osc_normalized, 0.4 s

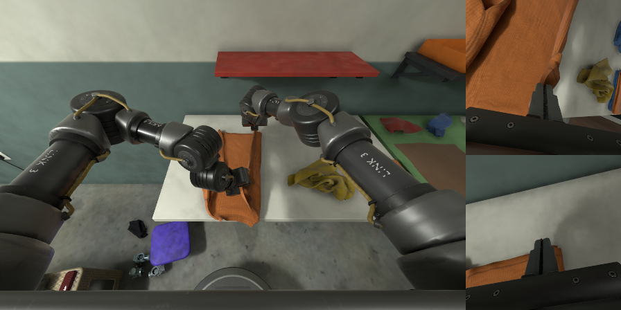R 796 -117 862, 61 -19 -77, -11 -98 15, 2. L 438 -36 889, 38 -43 -81, 2 -88 48, 3. Base. Head 0 49. Camera 129 0 1393, 66 0 -75, 0 -100 0

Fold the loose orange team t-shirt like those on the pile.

[0.001, 0.077, -0.127, -0.057, 0.005, -0.003, 0.99, 0.024, 0.162, -0.243, -0.014, 0.165, 0.090, 0.95, 0.000, 0.000, 0.000, 0.000, 0.000]
